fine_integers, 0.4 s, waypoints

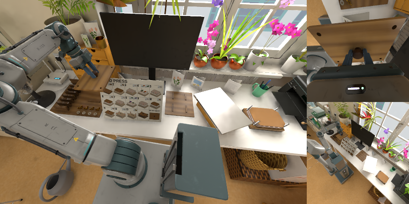R 350 -390 340, -35 -2 -94, 5 -100 0, 31. Base. Head -80 53. Camera -62 76 774, 10 -60 -80, -99 -17 0
35003,-38999,34044,30811,828,-5505,3114,0,0,0,-13999,9191

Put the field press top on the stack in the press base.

34918,-38987,34161,30812,828,-5491,0,-11469,8,-9,-13998,9191
